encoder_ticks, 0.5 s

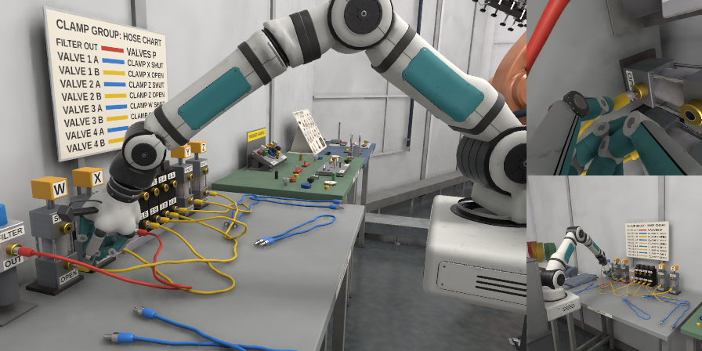R joints -26 44 82 -19 26 102, 746 298 77, 50 9 -86, 43 -89 16, 22, tips 0 -14 147, -20 6 93, 15 21 146, -10 14 147, 12 4 125. Torso joints 670. Base. Camera 159 806 393, 40 -89 -22, -91 -41 1
1751,2552,2980,1836,2340,3214,22,0,-14,147,-20,6,93,15,21,146,-10,14,147,12,4,125,670,0,0,2048

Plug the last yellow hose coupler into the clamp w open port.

1756,2564,2982,1829,2326,3216,22,0,-15,147,-20,6,93,15,21,146,-10,14,147,12,4,124,670,0,0,2048
